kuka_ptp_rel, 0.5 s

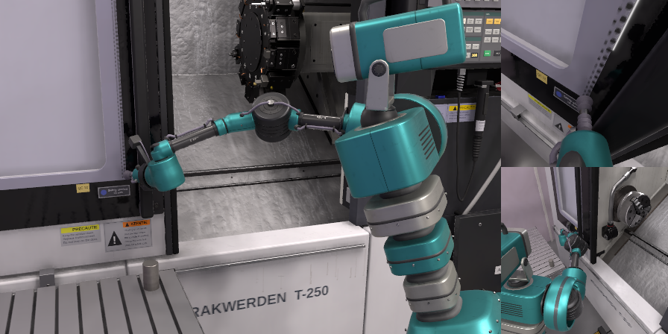R joints 119 -6 -128 43 -142 58 75, 716 -50 254, 92 -33 -21, -19 -85 49, 40. Torso joints 430. Camera -161 1020 641, 42 -87 -26, -90 -44 1

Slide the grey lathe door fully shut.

PTP_REL {A1 8.83, A2 9.01, A3 -3.50, A4 22.25, A5 5.92, A6 10.82, A7 8.47}
